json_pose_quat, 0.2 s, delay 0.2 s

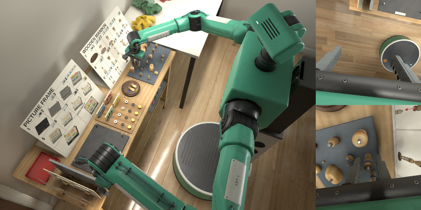R 692 -181 47, 0 0 -100, 100 -6 0, 30. L 436 564 366, 0 0 -100, 0 -100 0, 110. Base. Camera 245 717 1252, 15 -48 -86, -93 -36 4
{"right": {"position": [0.692, -0.181, 0.047], "rotation": [0.000, 0.728, 0.686, 0.000], "gripper": 0.030}, "left": {"position": [0.436, 0.564, 0.366], "rotation": [0.001, 1.000, 0.000, -0.001], "gripper": 0.110}, "base": [0.000, 0.000, 0.000]}

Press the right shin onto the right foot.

{"right": {"position": [0.692, -0.180, 0.048], "rotation": [0.000, 0.728, 0.686, 0.001], "gripper": 0.000}, "left": {"position": [0.436, 0.564, 0.365]}}
